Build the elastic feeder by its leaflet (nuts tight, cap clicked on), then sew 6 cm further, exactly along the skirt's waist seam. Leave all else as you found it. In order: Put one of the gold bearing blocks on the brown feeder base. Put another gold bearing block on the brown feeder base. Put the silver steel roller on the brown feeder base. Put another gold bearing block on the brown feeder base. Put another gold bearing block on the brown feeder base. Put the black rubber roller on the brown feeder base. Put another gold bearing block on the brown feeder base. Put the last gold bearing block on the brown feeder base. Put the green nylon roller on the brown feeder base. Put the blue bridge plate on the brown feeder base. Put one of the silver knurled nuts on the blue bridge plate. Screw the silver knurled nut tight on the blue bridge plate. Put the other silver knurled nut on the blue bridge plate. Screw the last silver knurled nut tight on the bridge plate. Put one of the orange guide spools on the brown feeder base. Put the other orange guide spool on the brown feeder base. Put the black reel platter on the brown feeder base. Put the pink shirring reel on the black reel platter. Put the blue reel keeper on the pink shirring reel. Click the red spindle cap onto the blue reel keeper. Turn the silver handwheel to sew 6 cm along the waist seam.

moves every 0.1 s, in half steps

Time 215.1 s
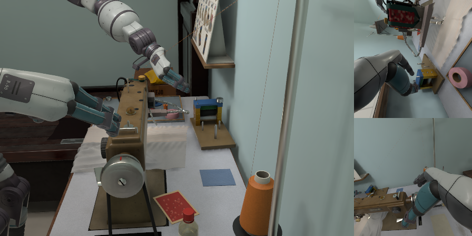C524 R454557385514571569598500480119t521486652i530630654m506630655e329581382 L505598543578562495499509600018t521468653i523415654m508446593e392520645

L458506525501486504500e436548523
L454506526499484504500e441536519
L443510532499478509500e434536522
L430514538500472513500e430530523
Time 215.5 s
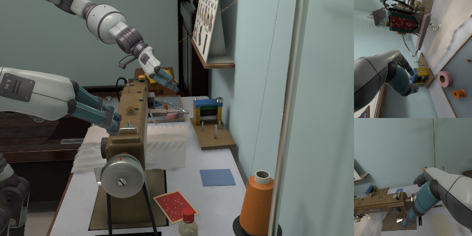C524 R454557385514571569598500480119t521486652i530630654m506630655e330581382 L493600550574567506484509598018t521468653i523415654m508446593e378528651

L421520543501466515500e428526524
L415516549499462515500
L408524558496458518500
L405530563494454519500
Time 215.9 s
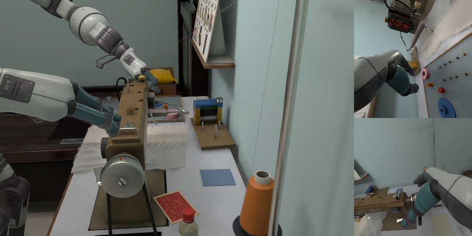C524 R454557385514571569598500480119t521486652i530630654m506630655e329581382 L474605563560576524455507589018t521468653i523415654m508446593e362533656

L402534568494452519500
L401536569493454517500
L399532571492456515500
L395530571492466513500e439450533
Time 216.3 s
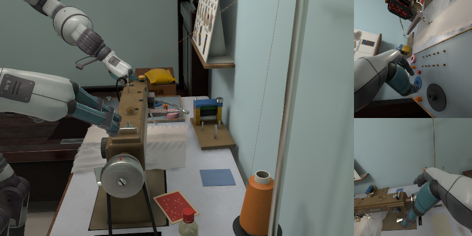C524 R454557385514571569598500480119t521486652i530630654m506630655e329581382 L451612579540585535428505569018t521468653i523415654m508446593e345530662

L391528566494476508500e444432535
L390528562497486505500
L393526559
L415524547
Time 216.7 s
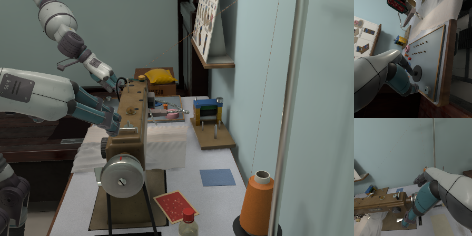C524 R454557385514571569598500480119t521486652i530630654m506630655e329581382 L428618593534586537422505562018t521468653i523415654m508446593e334513670

L443520532
L472514516
hold
hold
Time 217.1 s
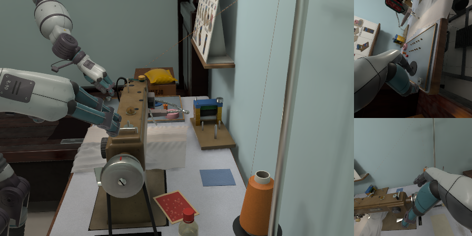C524 R454557385514571569598500480119t521486652i530630654m506630655e329581382 L422620595534586537422504563018t521468653i523415654m508446593e331507671

hold
L499514503
L498528507
L500532506
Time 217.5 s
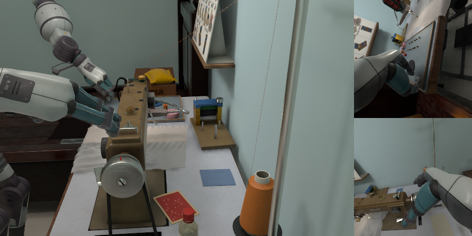C524 R454558385514571569598500480119t521486652i530630654m506630655e329581382 L422624596534587537422504562018t521468653i523415654m508446593e331509671

L501528504
L500518500
L498508501
Lt502500500
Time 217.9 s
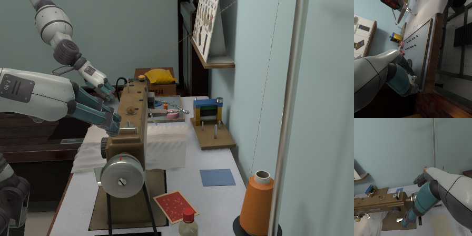C524 R454557385514571569598500480119t521486652i530630654m506630655e329581382 L422627597534587537422504562018t520469653i523415654m508446593e331512670

hold
Li500503500
hold
Li500503500
Li500503500
Li500503500
Li500503500
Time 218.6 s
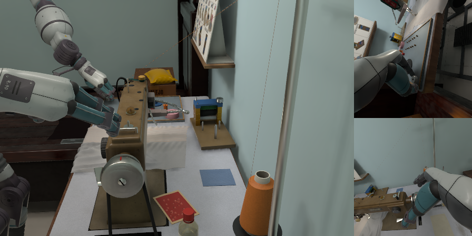C524 R454557385514571569598500480119t521486652i530630654m506630655e329581382 L422627597534587537422504562016t520469653i523420655m508446593e331512670

Li500504500
Li500504500
Li501504500
Lt502497500i500501500
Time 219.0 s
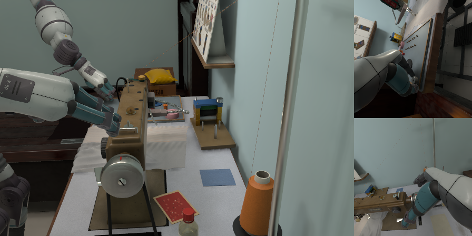C524 R454557385514571569598500480119t521486652i530630654m506630655e329581382 L422627597534587537422504562014t520469653i524423655m508446593e331512670

Lt502492499i501506498m500500498
Lt503486497i502511496m500501496
Lt503485496i502512496
Lt503484496i502511497m500500496
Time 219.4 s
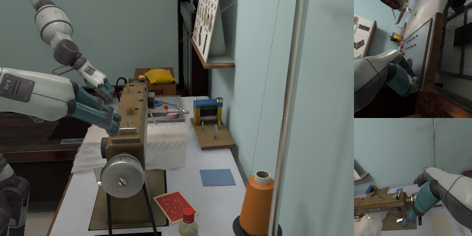C524 R454557385514571569598500480119t521486652i530630654m506630655e329581382 L422627597534587537422504562009t520466653i524427653m508447589e331512670

Lm500500496
Li501510497m500500496
Lm500500496
Lm500500496
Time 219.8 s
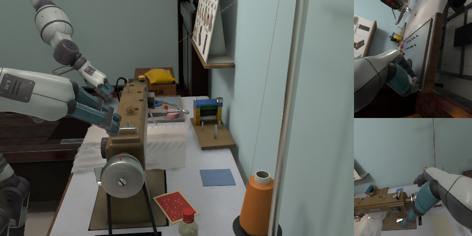C524 R454557385514571569598500480119t521486652i530630654m506630655e329581382 L422627597534587537422504562009t519466653i524427654m509446584e331512670

L503498497
L508482493500502500500m500499497
L516462486500504500500
L544452468500510500500
